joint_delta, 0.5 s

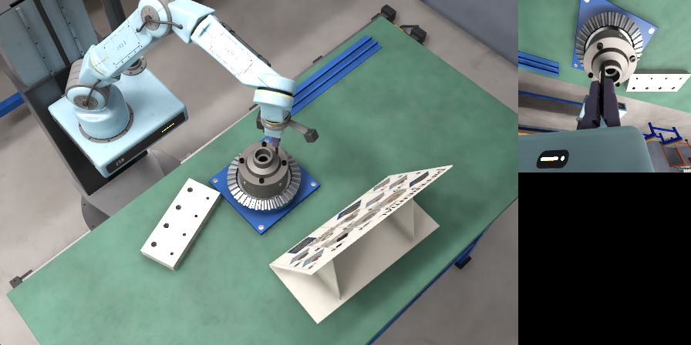R joints -46 37 -41 74 -129 -93 0, 587 223 230, 0 0 -100, 54 -84 0, 5. Torso joints 490. Base. Camera 1176 -290 1453, -39 30 -87, 66 75 -4

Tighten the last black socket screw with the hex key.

R513472531538460531278495
